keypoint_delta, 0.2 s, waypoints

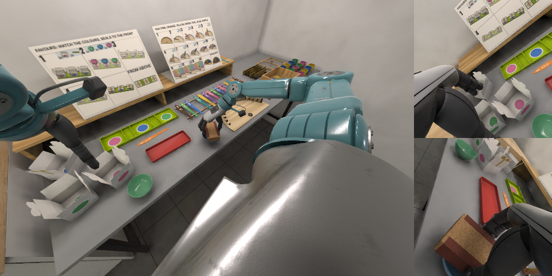R 21 493 474, 0 100 0, -98 -1 -20, 56, tips 15 10 124, 21 81 125, 4 81 125. L -270 237 173, 0 100 0, 80 0 -60, 96, tips 15 12 123, 21 -106 124, 4 -106 125. Base. Head -53 49. Camera 1356, 0 76 65, 100 0 0

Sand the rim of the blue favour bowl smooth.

R498501506485500497515500503t502529496i499482497m500489498 L501499500499501499499500499 B500500500
